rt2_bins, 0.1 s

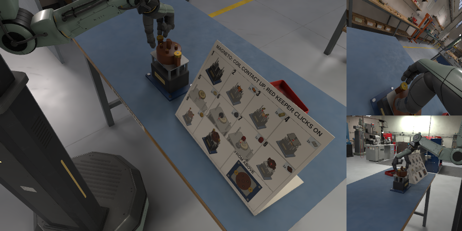R 334 -341 187, 0 0 -100, 97 -26 0, 54, tips 19 19 148, 30 92 150, 8 93 150, -14 49 80. Base. Camera -461 -545 738, 63 12 -77, 17 -98 -2

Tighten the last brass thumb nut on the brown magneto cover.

0 128 128 128 128 128 128 134 128 128 128 128 128 128 128 128 128 128 128 128 128 128 128
